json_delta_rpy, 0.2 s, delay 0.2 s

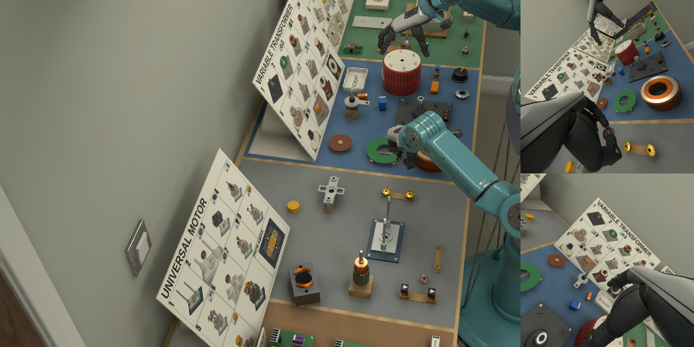R 419 -209 1048, 0 0 -100, 100 0 0, 96, tips 15 -12 123, 21 106 124, 4 106 125. L 378 138 981, 1 0 -100, -64 77 -1, 8, tips 18 -30 107, 18 -62 108, 7 -45 64. Base. Camera 262 1402 2280, 25 -65 -72, -96 -26 -10

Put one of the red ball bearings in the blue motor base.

{"left": {"position": {"x": 4.2, "y": 47.3, "z": 0.6}, "rotation": {"roll": 0.0, "pitch": 0.0, "yaw": 16.1}, "grip": 0.04}}
